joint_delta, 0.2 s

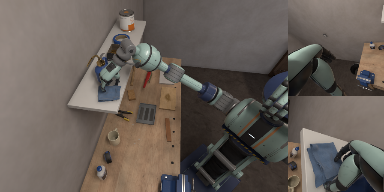R joints 126 49 -78 38 76 -91 -21, 598 -571 567, 7 -20 -98, 100 8 5, 33, tips 19 9 124, 21 81 125, 6 33 91, -10 31 87. L joints 170 -8 -105 31 131 -116 42, 313 -34 790, 0 0 -100, -100 0 0, 96, tips 15 12 123, 21 -106 124, 4 -106 125, -13 -107 122. Torso joints 491. Camera 784 -28 1144, -38 -52 -76, -81 59 0

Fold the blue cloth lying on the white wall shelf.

R495502501500501502499501t500500500i500500500m500500500r500500500 L498495499492499498497500
